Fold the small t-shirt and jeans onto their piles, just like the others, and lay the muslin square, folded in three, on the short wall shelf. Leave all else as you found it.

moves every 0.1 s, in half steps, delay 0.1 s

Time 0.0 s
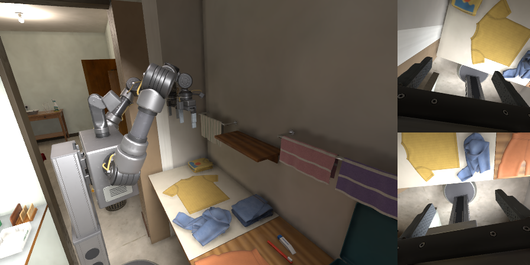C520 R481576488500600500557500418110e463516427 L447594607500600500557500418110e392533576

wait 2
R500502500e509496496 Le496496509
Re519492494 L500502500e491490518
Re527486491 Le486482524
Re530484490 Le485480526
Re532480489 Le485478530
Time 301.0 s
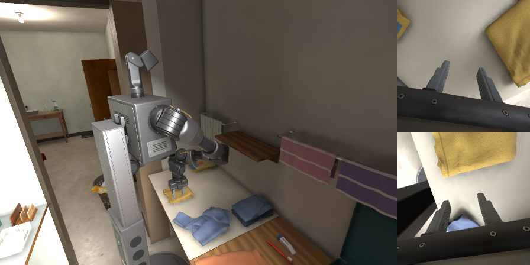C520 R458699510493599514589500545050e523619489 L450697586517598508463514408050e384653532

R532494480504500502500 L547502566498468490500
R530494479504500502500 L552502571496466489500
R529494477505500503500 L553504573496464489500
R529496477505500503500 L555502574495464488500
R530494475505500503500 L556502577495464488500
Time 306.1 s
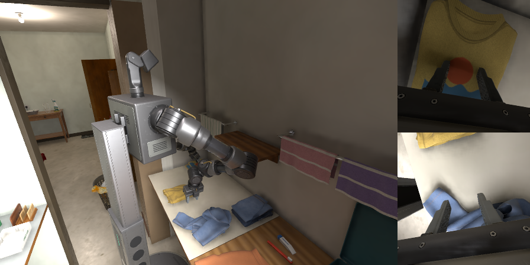C520 R479696494486595527589500545050e546613446 L488712641534592518551498414050e431635569

hold
hold
Le492506503
Le479510507
Le469514513
Le466510519
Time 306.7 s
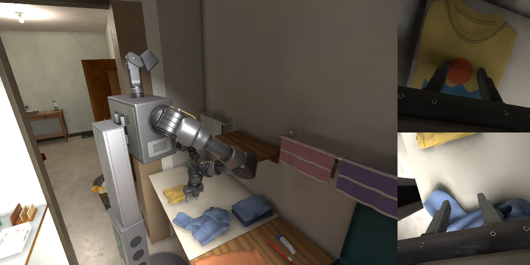C520 R479696494486595528589500546050e546613446 L488712641534592518551498414050e428637570

Le466510519
L491506491497500501500
L485506486
L481506479
L479506476497502501500
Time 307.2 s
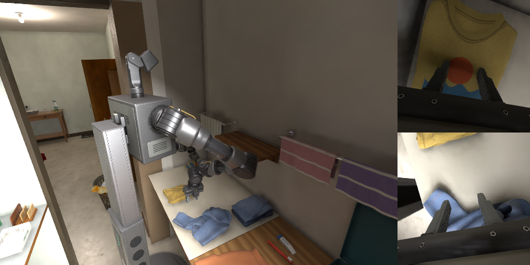C520 R479696495486595527589500545050e546613446 L486712639534592518551498414050e422640569

L476506472
L473506469499502502500
L471506468
L470506465497502501500
L469504464497502501500
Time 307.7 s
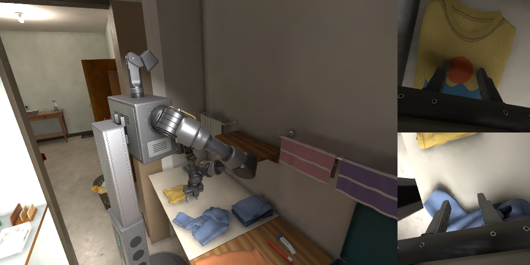C520 R479696495486595527589500546050e546613446 L480712632534592518549499413050e416645561

L466504465497502501500
L468504466497502501500
L469504469497502501500
L472504471
L476504472499502502500
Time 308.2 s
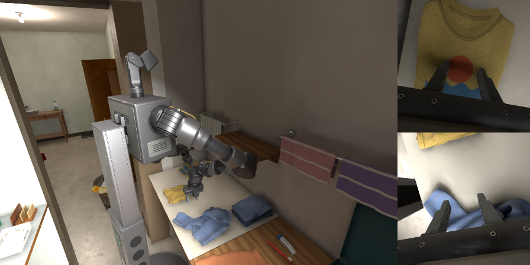C520 R479696495486595527589500546050e546613446 L473712625534592518548499412050e410649552

L482504478
L486506484
L491506491
hold
hold
